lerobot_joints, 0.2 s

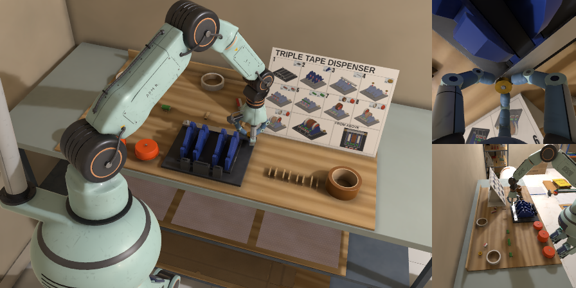R joints 30 44 91 7 39 -54, 459 -276 39, 0 1 -100, 95 33 0, 32, tips 0 -25 133, 21 10 131, -19 14 132. Torso joints 280. Base. Camera -612 -478 1035, 69 21 -69, 32 -95 3
{"j1.pos": 29.8, "j2.pos": 43.5, "j3.pos": 91.3, "j4.pos": 6.6, "j5.pos": 38.9, "j6.pos": -53.7, "grip.pos": 22, "thumb_x.pos": 0.0, "thumb_y.pos": -24.9, "thumb_z.pos": 132.7, "index_x.pos": 20.6, "index_y.pos": 10.3, "index_z.pos": 131.4, "middle_x.pos": -19.3, "middle_y.pos": 13.9, "middle_z.pos": 132.4, "t1.pos": 280.0, "forward.pos": 0.0, "left.pos": 0.0, "turn_left.pos": 0.0}

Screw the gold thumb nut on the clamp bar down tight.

{"j1.pos": 29.7, "j2.pos": 43.2, "j3.pos": 91.9, "j4.pos": 6.4, "j5.pos": 38.2, "j6.pos": -81.0, "grip.pos": 23, "thumb_x.pos": 0.0, "thumb_y.pos": -25.4, "thumb_z.pos": 132.7, "index_x.pos": 21.7, "index_y.pos": 11.9, "index_z.pos": 132.4, "middle_x.pos": -19.7, "middle_y.pos": 13.5, "middle_z.pos": 132.8, "t1.pos": 280.0, "forward.pos": 0.0, "left.pos": -0.1, "turn_left.pos": 0.0}
